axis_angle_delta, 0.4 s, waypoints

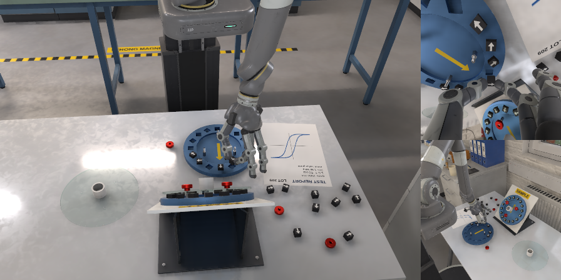R 433 49 801, 29 -26 -92, 80 59 9, 13, tips 0 -19 176, 30 95 176, 0 17 178, -30 97 176. Base. Camera 1176 -184 1600, -71 15 -69, 20 98 1

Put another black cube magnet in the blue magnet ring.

position: -0.1 0.0 -1.3; gripper: 0.0; thumb: 0.0 0.9 -0.4; index: 0.0 0.0 0.0; middle: 0.0 -1.5 -0.6; ring: 0.0 0.0 0.0
base: 0.0 0.0 0.0
